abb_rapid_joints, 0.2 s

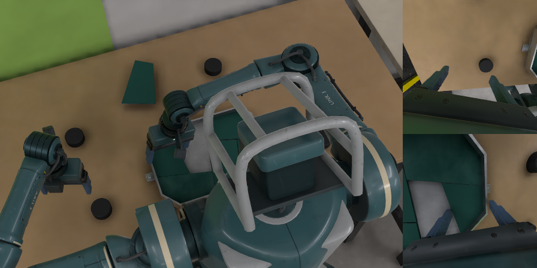R joints 87 1 -98 92 -92 69 -96, 368 130 44, -3 23 -97, -11 97 23, 86. L joints 111 93 -104 127 -87 96 15, 313 389 131, 0 0 -100, -32 -95 0, 94. Torso joints 384. Base. Camera -300 235 1329, 47 -14 -87, -32 -95 -2
T_ROB_R: MoveAbsJ [86.7,1.0,-97.8,91.7,-92.3,69.2,-95.9], vmax, fine, tool0;
T_ROB_R: g_MoveTo 85.5;
T_ROB_L: MoveAbsJ [110.5,93.0,-103.5,126.7,-86.7,96.2,15.2], vmax, fine, tool0;
T_ROB_L: g_MoveTo 93.8;
Set_torso [383.6];
Set_base [0.0,0.0,0.0];

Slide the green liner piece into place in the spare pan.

T_ROB_R: MoveAbsJ [88.4,2.0,-96.2,92.9,-90.7,70.7,-95.9], vmax, fine, tool0;
T_ROB_L: MoveAbsJ [110.3,91.6,-103.6,126.3,-86.5,95.7,16.0], vmax, fine, tool0;
Set_base [-0.1,-0.1,0.0];
